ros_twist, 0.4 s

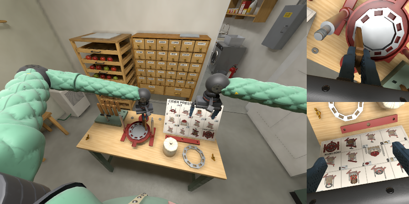R 567 -191 352, 0 0 -100, 0 100 0, 110. L 600 154 217, 0 0 -100, -31 95 0, 11. Camera 147 14 799, 73 13 -67, 17 -99 0

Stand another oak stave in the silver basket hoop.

right_twist: {linear: {x: 0.000, y: 0.000, z: 0.000}, angular: {x: 0.00, y: 0.00, z: 0.00}}
right_gripper: {position: 0.110}
left_twist: {linear: {x: 0.001, y: 0.000, z: -0.006}, angular: {x: 0.00, y: 0.00, z: 0.00}}
left_gripper: {position: 0.000}
